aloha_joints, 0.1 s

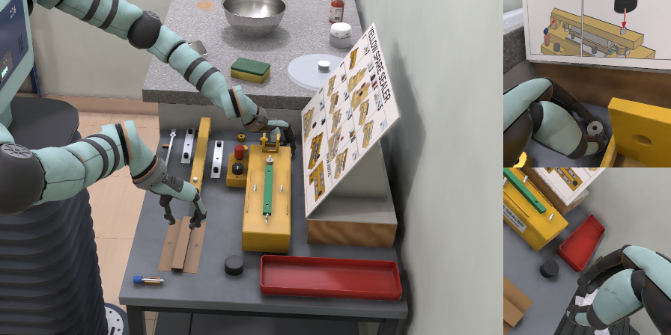R joints 71 69 -89 127 55 -77 115, 433 -206 953, 0 0 -100, 100 -2 0, 26, tips 12 20 104, 18 58 105, 3 58 105. L joints 52 32 -65 56 28 -52 136, 646 226 812, 38 -33 -86, -66 -75 0, 10, tips 13 -24 104, 13 -55 105, 5 -37 62. Torso joints 321. Base. Camera 567 -1117 1769, -1 80 -60, 100 4 4
[0.899, 0.558, -1.137, 0.980, 0.493, -0.909, 2.381, 0.12, 0.013, -0.024, 0.104, 0.013, -0.055, 0.105, 0.005, -0.037, 0.062, 1.239, 1.205, -1.550, 2.219, 0.960, -1.347, 2.006, 0.32, 0.012, 0.020, 0.104, 0.018, 0.058, 0.105, 0.003, 0.058, 0.105, 0.321, 0.000, 0.000, 0.000]

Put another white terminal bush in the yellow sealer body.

[0.899, 0.557, -1.137, 0.978, 0.492, -0.909, 2.381, 0.05, 0.012, -0.027, 0.104, 0.013, -0.051, 0.105, 0.005, -0.037, 0.063, 1.239, 1.205, -1.550, 2.218, 0.961, -1.347, 2.005, 0.32, 0.012, 0.020, 0.104, 0.018, 0.059, 0.105, 0.004, 0.058, 0.105, 0.321, 0.000, 0.000, 0.000]
